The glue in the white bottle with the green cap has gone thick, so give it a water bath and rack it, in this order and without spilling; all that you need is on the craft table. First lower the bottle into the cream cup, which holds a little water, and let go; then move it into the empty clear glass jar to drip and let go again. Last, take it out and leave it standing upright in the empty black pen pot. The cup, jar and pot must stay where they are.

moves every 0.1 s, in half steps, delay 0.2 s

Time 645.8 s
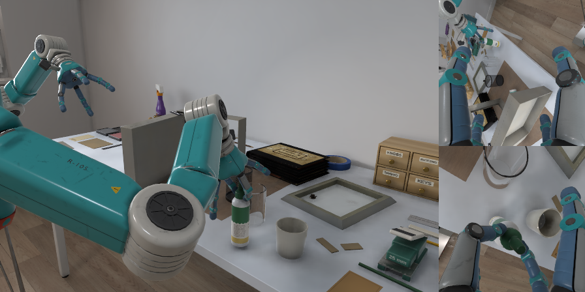C517 R516581424537590524554500416021t500481623i581500619m500515623r419500619e484558344 L410539488561564453425530441126t500573623i573500623m500427623r427500623e324551530

R527422491500504500500i499500500r502500501e522440505
R544430489500506498500e520440501
R556444485500510498500
R567464482500510498500i498500500r502500501
R575480481500512498500
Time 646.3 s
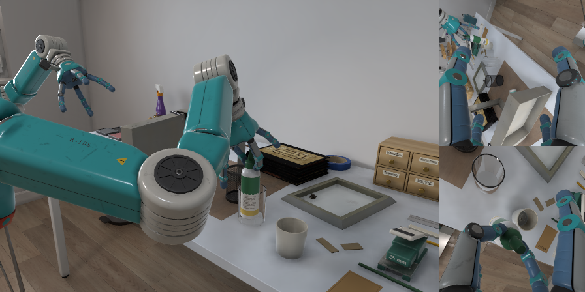C517 R522562422538590522551500414021t500481623i577500621m500515623r422500621e488546346 L409539488561564453425530441126t500573623i573500623m500427623r427500623e324551530

R571498481500512498500
R559512483500508498500
R538518489500506498500
R519516494
R506508499
